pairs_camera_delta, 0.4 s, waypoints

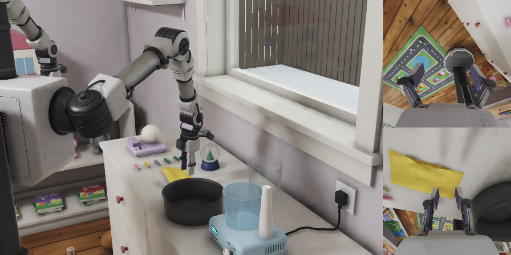R -17 156 1725, -7 92 38, 57 35 -74, 37. L -555 -97 1839, 3 94 33, 93 9 -35, 96. Camera 1640, -3 -94 -33

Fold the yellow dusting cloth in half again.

R: position x=-7 y=+22 z=-16 rotation rx=-3.5 ry=+18.9 rz=+1.2 grip=+3 | L: position x=+0 y=+0 z=+0 rotation rx=+0.1 ry=+0.0 rz=-0.1
